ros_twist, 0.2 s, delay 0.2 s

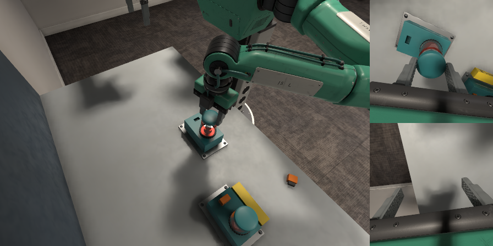R 439 -122 260, 0 0 -100, 0 100 0, 110. L 469 339 150, 0 0 -100, -17 98 0, 53. Camera 751 578 621, -35 -46 -82, -80 60 1

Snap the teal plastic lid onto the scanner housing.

right_twist: {linear: {x: 0.000, y: 0.000, z: 0.000}, angular: {x: 0.00, y: 0.00, z: 0.00}}
right_gripper: {position: 0.110}
left_twist: {linear: {x: 0.000, y: -0.004, z: -0.021}, angular: {x: 0.00, y: 0.00, z: 0.00}}
left_gripper: {position: 0.043}
